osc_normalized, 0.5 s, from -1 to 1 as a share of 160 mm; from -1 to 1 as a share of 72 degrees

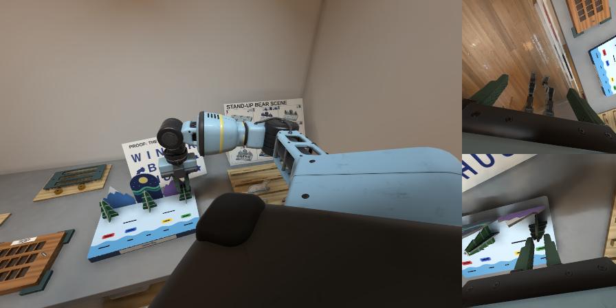R 464 -402 102, 0 1 -100, -71 -70 0, 19. L 494 125 331, 0 0 -100, 0 -100 0, 110. Base. Head -63 34. Camera 117 -79 540, 37 -74 -56, -89 -45 0

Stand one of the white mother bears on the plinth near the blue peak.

[-0.149, -0.214, 0.245, 0.001, -0.003, 0.279, 0.65, 0.000, 0.000, 0.000, 0.000, 0.000, 0.000, -1.00, 0.000, 0.000, 0.000, 0.000, 0.000]
